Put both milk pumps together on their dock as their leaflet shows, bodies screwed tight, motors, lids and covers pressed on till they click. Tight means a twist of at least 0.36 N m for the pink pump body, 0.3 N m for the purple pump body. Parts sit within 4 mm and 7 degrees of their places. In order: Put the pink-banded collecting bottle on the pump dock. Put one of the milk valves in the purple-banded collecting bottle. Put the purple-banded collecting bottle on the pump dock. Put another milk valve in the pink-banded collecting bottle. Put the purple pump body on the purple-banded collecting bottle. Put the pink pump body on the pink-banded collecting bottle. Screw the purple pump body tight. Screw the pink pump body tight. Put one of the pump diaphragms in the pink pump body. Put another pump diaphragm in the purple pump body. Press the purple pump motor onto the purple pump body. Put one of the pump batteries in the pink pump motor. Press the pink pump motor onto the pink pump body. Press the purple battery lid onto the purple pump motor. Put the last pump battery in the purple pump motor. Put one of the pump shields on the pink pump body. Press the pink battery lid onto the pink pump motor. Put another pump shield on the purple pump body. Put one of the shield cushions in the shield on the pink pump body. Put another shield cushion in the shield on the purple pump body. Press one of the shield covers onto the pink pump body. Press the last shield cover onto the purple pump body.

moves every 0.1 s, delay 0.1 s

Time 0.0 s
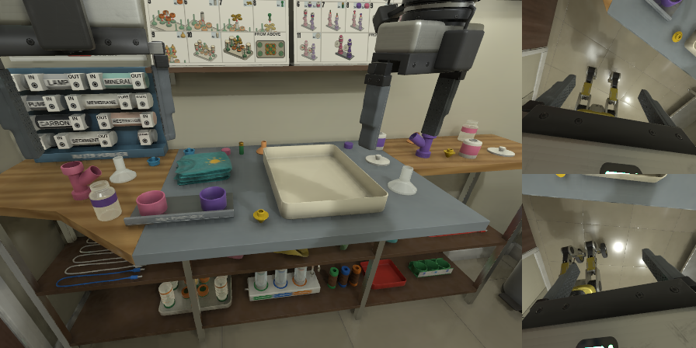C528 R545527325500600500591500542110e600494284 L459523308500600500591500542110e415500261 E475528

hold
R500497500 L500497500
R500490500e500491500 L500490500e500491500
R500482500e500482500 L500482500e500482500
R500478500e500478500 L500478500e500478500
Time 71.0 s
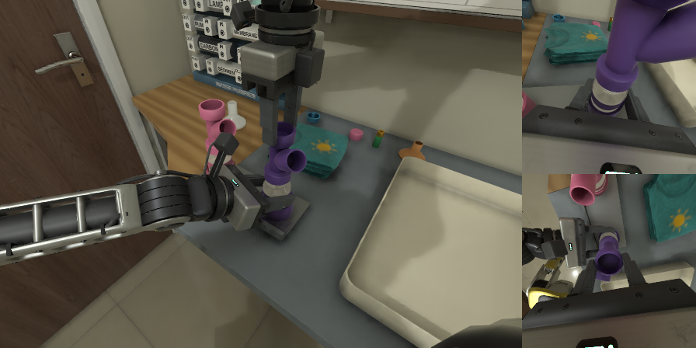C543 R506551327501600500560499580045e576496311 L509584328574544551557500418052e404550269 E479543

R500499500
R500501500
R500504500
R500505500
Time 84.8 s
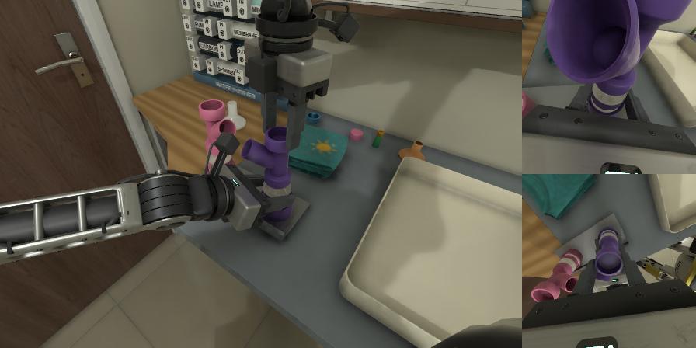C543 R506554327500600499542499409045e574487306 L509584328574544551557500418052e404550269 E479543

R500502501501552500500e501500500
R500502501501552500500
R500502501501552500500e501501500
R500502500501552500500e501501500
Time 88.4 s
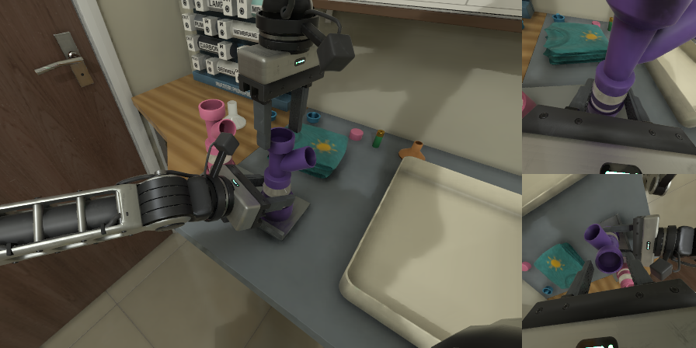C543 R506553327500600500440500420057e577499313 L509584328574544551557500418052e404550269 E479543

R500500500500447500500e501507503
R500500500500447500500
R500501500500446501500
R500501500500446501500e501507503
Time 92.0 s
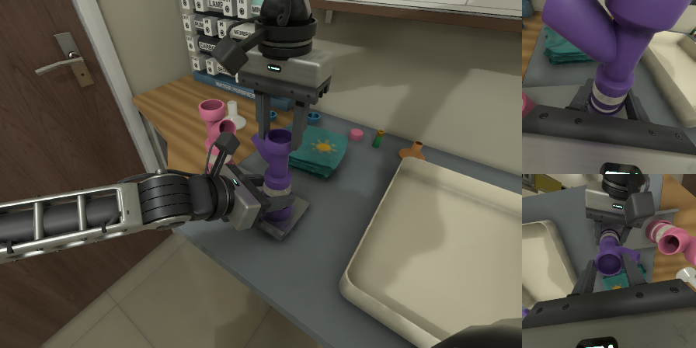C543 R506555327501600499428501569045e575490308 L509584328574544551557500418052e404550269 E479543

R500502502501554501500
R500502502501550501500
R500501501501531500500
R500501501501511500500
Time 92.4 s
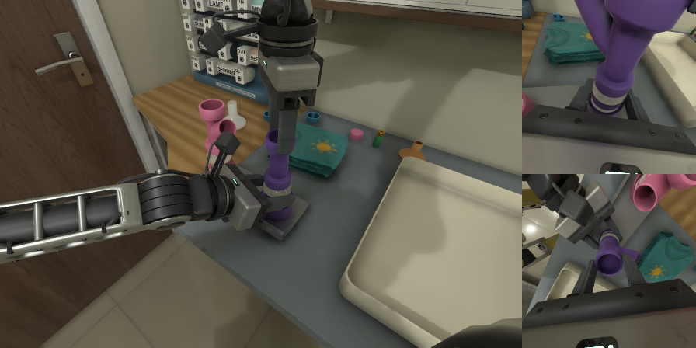C543 R506555327500600499495501600045e573486305 L509584328574544551557501418052e404550269 E479543

hold
hold
R500500501501499500514
R500500502502495500512
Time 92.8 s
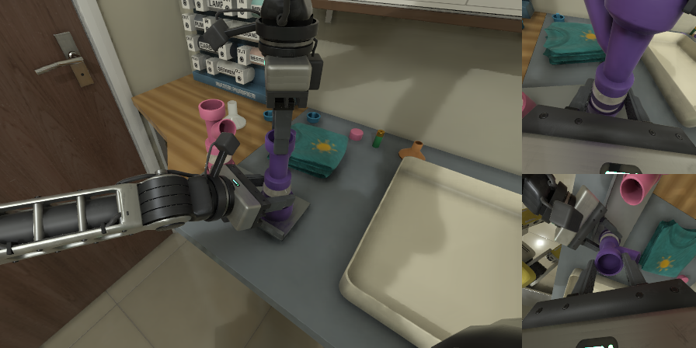C543 R506555327500600499499501600045e573486305 L509584328574544551557501418052e404550269 E479543

R500499501502477500500
R500499500501458500500
R500499500500449500500
R500499500500447500500e503509506
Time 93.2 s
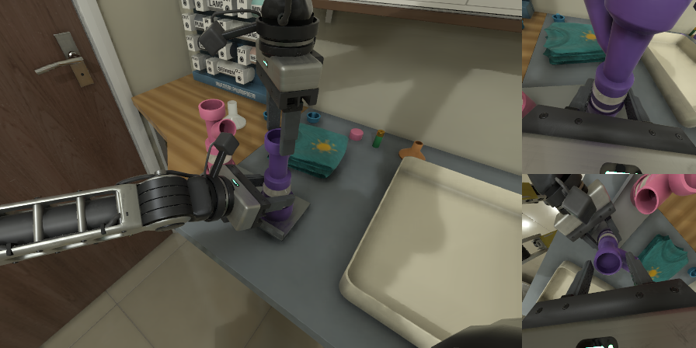C543 R506554327500600501456499590057e575489307 L509584328574544551557500418052e404550269 E479543

R500499500500448499500
R500499500501448499500
R500500500500447500500
R500500500500447500500
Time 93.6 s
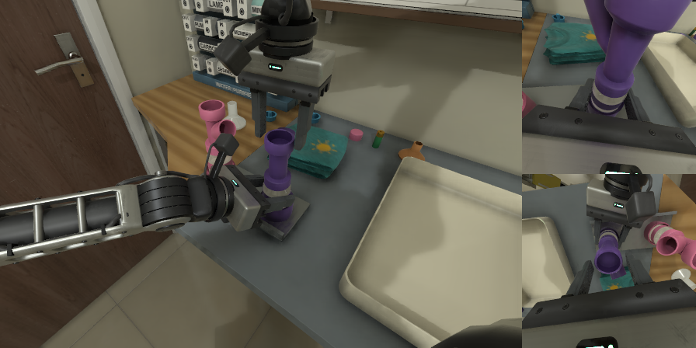C543 R506554327500600501405500531057e576494310 L509584328574544551557500418052e404551269 E479543

R500500500500448500500e501508504
R500500500500448499500
R500500500500448500500
R500501500500447500500
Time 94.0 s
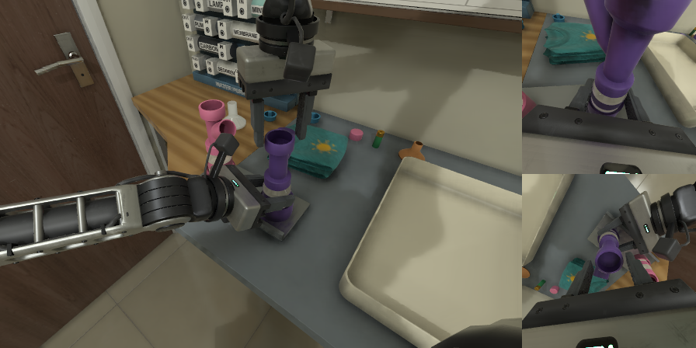C543 R506554327500600501412500453057e577498312 L509584328574544551557500418052e404550269 E479543

R500501500500447500500e500507503
R500500500500448499500
R500500500500448500500
R500501500500447500500
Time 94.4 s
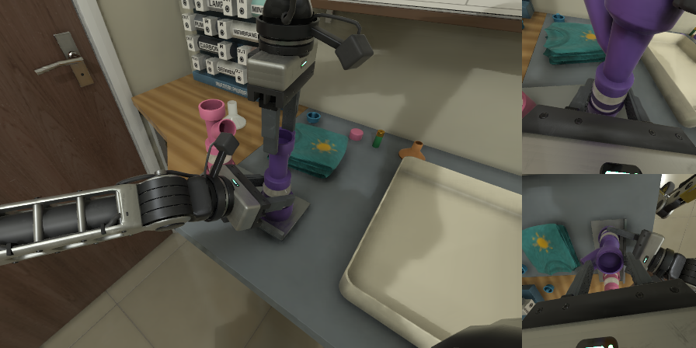C543 R506554327500600501473501404057e577502313 L509584328574544551557500418052e404550269 E479543

R500501500500447500500e500506503
R500501500500448500500
R500501500501448500500
R500502500501451499500
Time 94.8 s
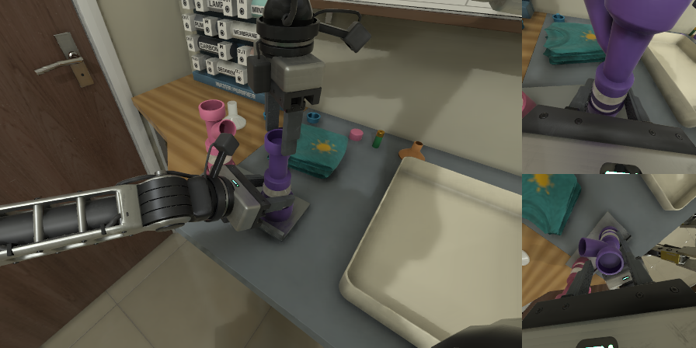C543 R506555327499600501550501414057e578505315 L509584328574544551557500418052e404550269 E479543

R499501500500469499500
hold
R500500500
R500500500500500500477
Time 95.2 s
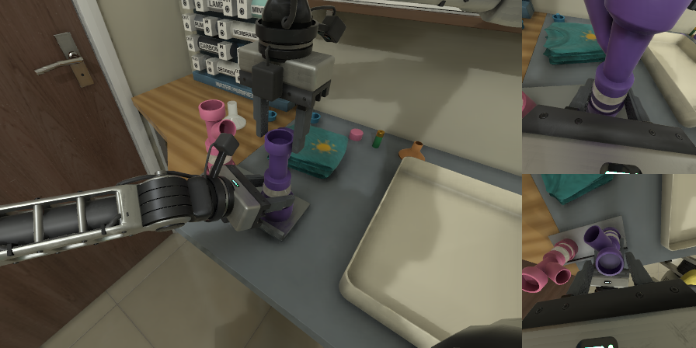C543 R506555327500600501579501438057e577507316 L509584328574544551557500418052e404550269 E479543

hold
hold
hold
R500501500500504501500e501497498
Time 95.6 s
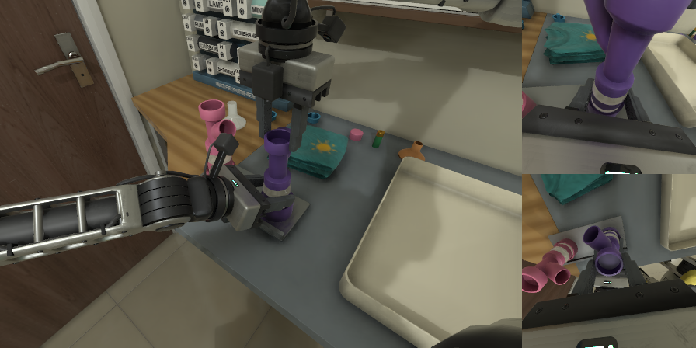C543 R506555327500600501579500438045e577507316 L509584328574544551557500418052e404550269 E479543

R500501500500522501500e501495497
R500502500500541501500
R499502500500549501500
R499502501500550501500e500492497
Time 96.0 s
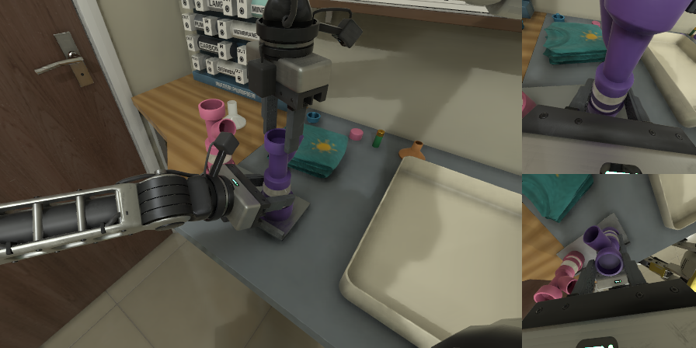C543 R506555327500600501538501408045e577504315 L509584328574544551557500418052e404550269 E479543

R499502501500551501500
R500502501500551501500
R500502500500551501500
R499502500500551501500e499492496
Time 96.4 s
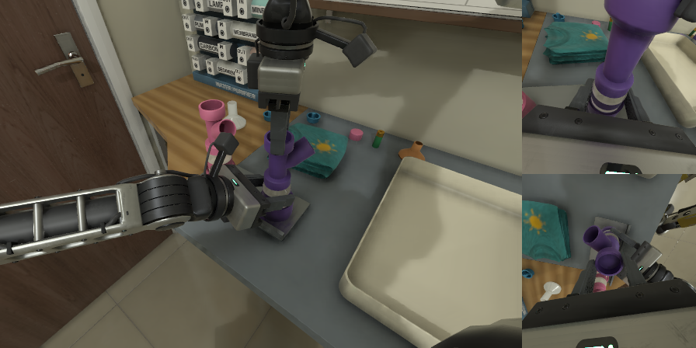C543 R506555327500600501463501407045e577501313 L509584328574544551557500418052e404550269 E479543

R499502501500551500500
R499501501500547501500
R500501501500529501500
R499501501500511501500
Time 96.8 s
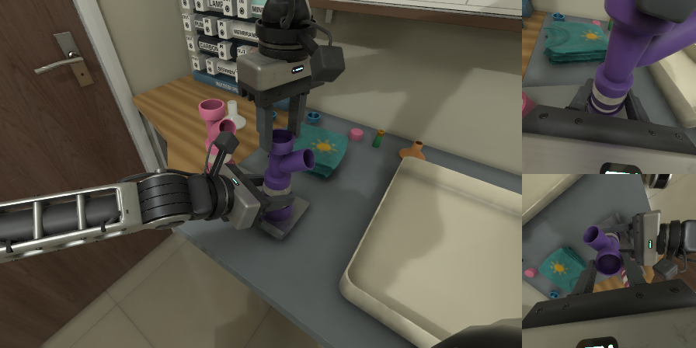C543 R506555327501600501415501447045e577498312 L509584328574544551557500418052e404549269 E479543

R499501501
hold
R500501501500503501500
R499501501499518502500
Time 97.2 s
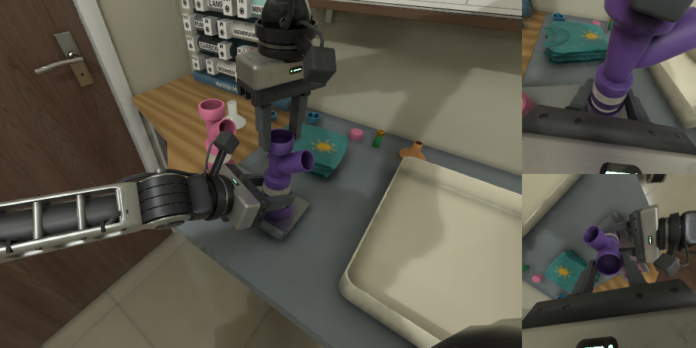C543 R506555327501600501413501450045e577498312 L509584328574544551557500418052e404550269 E479543

R499501500499535502500e501494497
R499501500499543502500
R499501501499545502500
R499501501499545502500
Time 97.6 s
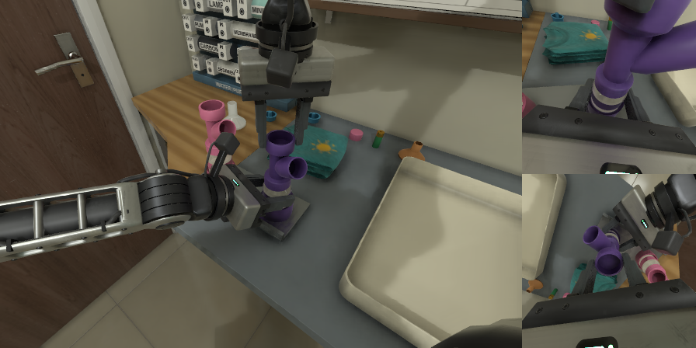C543 R506555327500600500400500505045e576496311 L509584328574544550556500417052e404549269 E479543

R499501501500546502500e500491494
R500502500500547501500
R499502500499543500500
R499502501499528500500
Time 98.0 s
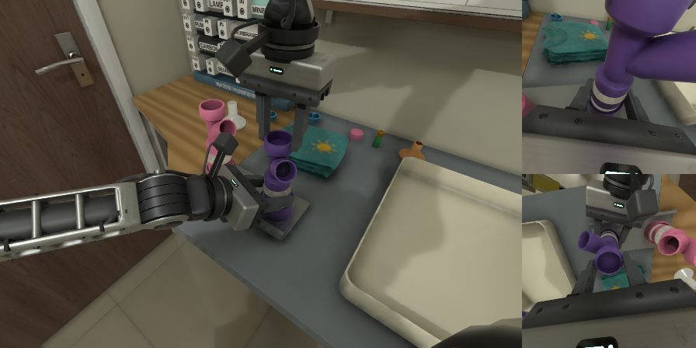C543 R506555327499600500423500564046e576492309 L509584328575544550555500417051e403549269 E479543

hold
hold
hold
L500500500500500500500
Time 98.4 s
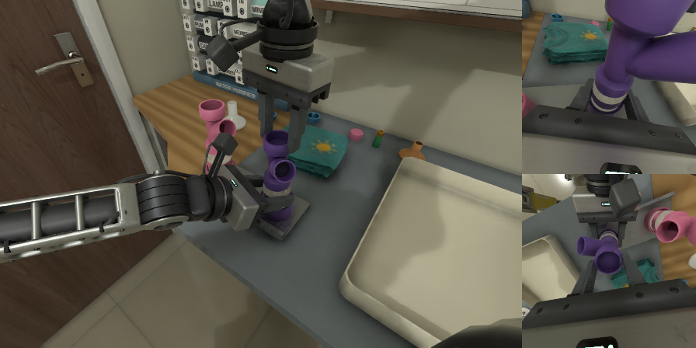C543 R506555327499600500429500570045e576492308 L509584328575543550556500417051e403549269 E479543

hold
hold
hold
L500500500500500500500
hold
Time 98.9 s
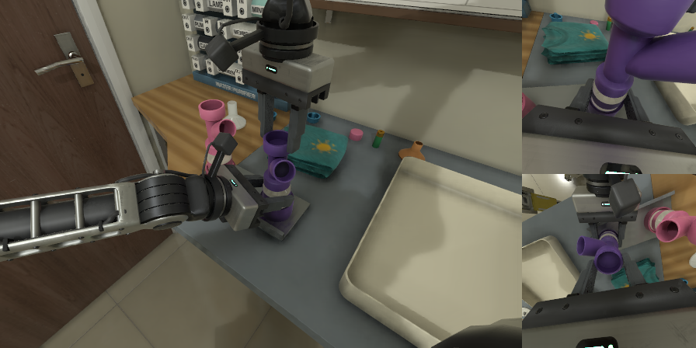C543 R506555327499600499429500571045e576491308 L508584328575543550555499417051e403548269 E479543

hold
hold
R500501501501502500500 L500500500500500500525
R500500501 L499499500500499500500
R500500501501502500500 L494496497501497501500
